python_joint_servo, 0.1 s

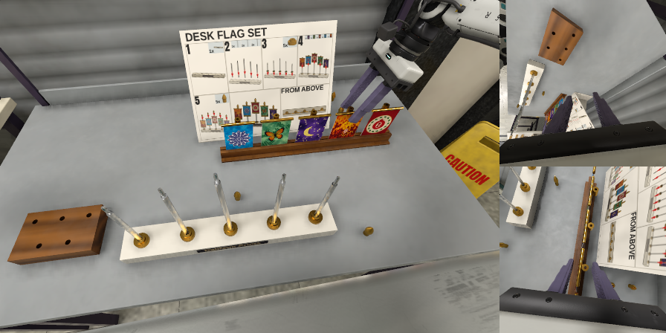R joints 91 49 -104 56 -62 78 -86, 568 -363 126, 1 34 -94, 100 -3 0, 45. L joints 84 93 -78 97 123 -68 -51, 462 411 263, 42 -53 -74, 78 62 0, 51. Torso joints 355. Base. Head -10 55. Camera 141 -12 553, 56 -10 -82, -17 -99 0
right.servo_j([1.594, 0.853, -1.817, 0.972, -1.074, 1.355, -1.505])
right.gripper.move(0.045)
left.servo_j([1.466, 1.618, -1.359, 1.698, 2.148, -1.184, -0.898])
left.gripper.move(0.051)
torso.move(0.355)
base.move(0.000, 0.000, 0.000)
head.move(-0.172, 0.960)

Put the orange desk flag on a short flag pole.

right.gripper.move(0.005)
